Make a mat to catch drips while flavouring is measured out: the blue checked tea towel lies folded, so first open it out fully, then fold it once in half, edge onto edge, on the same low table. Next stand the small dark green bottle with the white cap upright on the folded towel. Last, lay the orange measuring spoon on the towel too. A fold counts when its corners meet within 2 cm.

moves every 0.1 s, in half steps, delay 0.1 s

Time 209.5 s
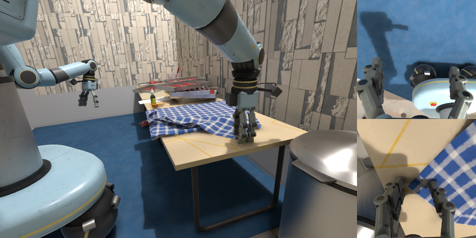C519 R545559374500600504487496599047e494468323 L368557498489597478588500452104e336508441

hold
hold
R499510502
R499508502
R499508504
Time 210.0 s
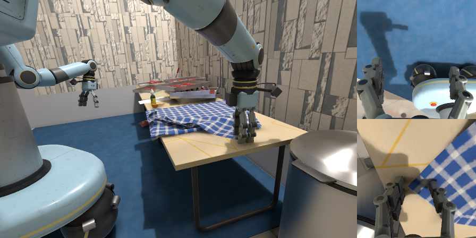C519 R545559374500600503487497599046e494468323 L368557498489597478588500452104e336508441

R500506507502500501493
R498508509
R499508512504500501486
R498508513
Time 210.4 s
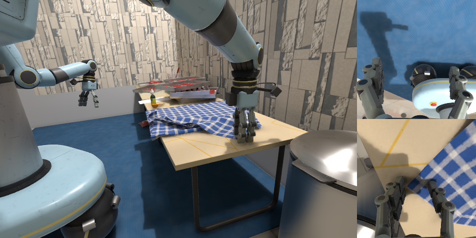C519 R545559374500600502488498599041e494469323 L368557498489597478588500452104e337508441

R498508513503500502490
R496508512 L500502500
R496508512502500501491
R496508512
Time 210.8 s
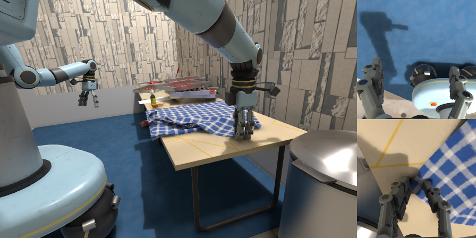C519 R545559376500600503488497599026e494470324 L368557498489597478588500453104e336508441

R498508513502498501492
R497508510
R498508509502500501495
R497508510
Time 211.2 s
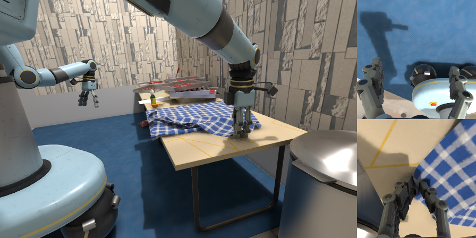C519 R545559378500600503487497599012e493471325 L368557498489597478588500452104e336508441

R497508508
R498508506502500501495
hold
hold
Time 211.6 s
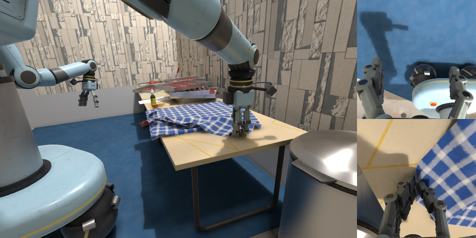C519 R545559380500600504488496599003e493472326 L368557498489597478588500452104e337508441

hold
hold
hold
R498504499
R498500499
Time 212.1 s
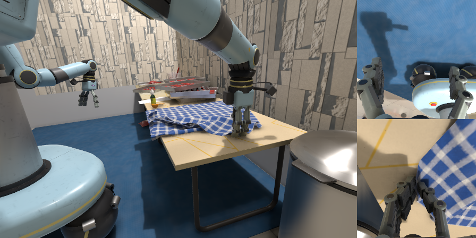C519 R545559380500600504488496599003e493472326 L368557498489597478588500452104e337508441

R500490500
R500476500
R500468500
R500468500
